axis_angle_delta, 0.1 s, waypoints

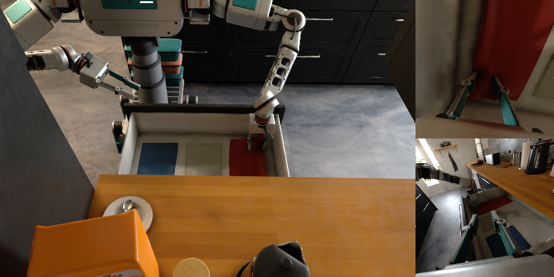R 431 31 1035, 23 90 -36, 97 -26 -2, 36. L 440 525 724, 0 -1 -100, 0 -100 1, 42. Camera 1275 317 1791, -63 -1 -77, -1 100 0

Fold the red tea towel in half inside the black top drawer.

right position: 0.0 0.0 0.0; rotation: -0.96 0.26 -0.05 0.7
left position: -0.1 1.1 -0.4; rotation: 0.59 -0.15 0.80 0.6; gripper: 3.3
